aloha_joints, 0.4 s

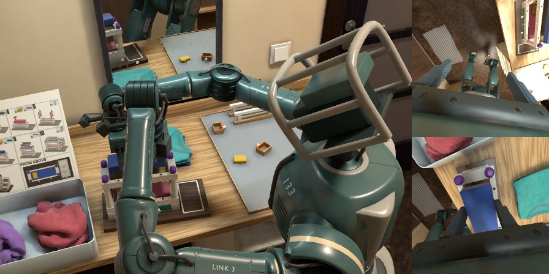R joints 93 18 -91 54 -88 92 9, 605 -146 222, 0 -1 -100, 45 -89 1, 55. L joints 111 26 -73 93 -68 115 -106, 405 95 435, 0 0 -100, 0 -100 0, 110. Torso joints 407. Base. Camera 72 797 1205, 22 -72 -65, -96 -28 -1
[1.941, 0.460, -1.266, 1.618, -1.182, 2.001, -1.845, 1.00, 1.627, 0.312, -1.582, 0.941, -1.536, 1.610, 0.161, 0.50, 0.407, 0.000, 0.000, 0.000]

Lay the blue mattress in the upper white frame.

[1.941, 0.460, -1.266, 1.618, -1.182, 2.001, -1.845, 1.00, 1.584, 0.318, -1.591, 0.950, -1.551, 1.562, 0.166, 0.40, 0.407, 0.000, 0.000, 0.000]
